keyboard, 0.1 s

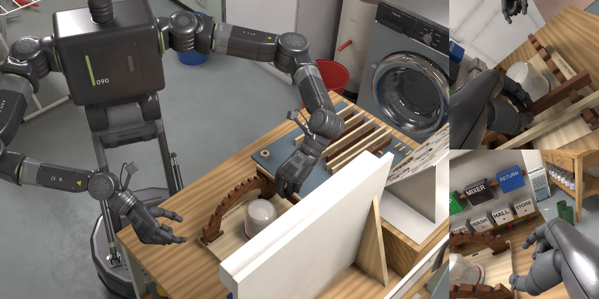R -140 1099 766, 80 57 18, 22 0 -98, 30, tips 15 16 124, 15 78 126, 7 44 74, -10 40 66, -21 39 60. L 143 1122 908, -6 100 -5, 75 8 66, 3, tips 15 -38 124, 23 -56 125, 6 -56 125, -10 -42 56, -22 -41 51. Base. Camera 2107, -2 72 69, 100 2 0

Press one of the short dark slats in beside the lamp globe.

L> r1 x3 thumb -2 7 3 index 0 -3 2 middle 0 -2 1
